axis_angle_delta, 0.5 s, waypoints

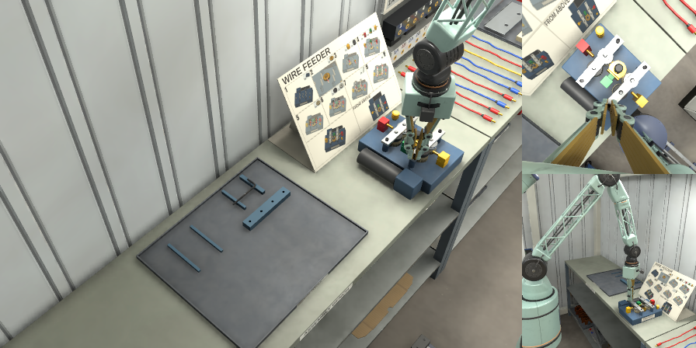R 610 -150 891, 0 -3 -100, -83 -56 1, 7. Base. Camera 123 929 2099, 46 -46 -76, -73 -69 -3

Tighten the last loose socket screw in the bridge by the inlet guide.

position: 0.1 0.1 -0.2; rotation: 0.03 0.00 -1.00 46.2; gripper: 0.0
base: 0.0 0.0 0.0
